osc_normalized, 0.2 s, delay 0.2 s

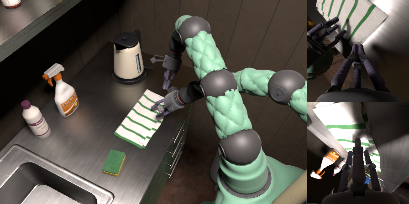R 228 544 937, -11 63 -77, 13 -76 -64, 38. L 348 560 972, -59 0 -81, 41 86 -29, 2. Camera -424 252 1857, 58 28 -77, 44 -90 0

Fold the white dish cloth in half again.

[0.184, -0.097, 0.048, 0.005, -0.001, 0.056, 0.26, 0.010, 0.108, 0.008, 0.002, -0.010, -0.028, 0.39]
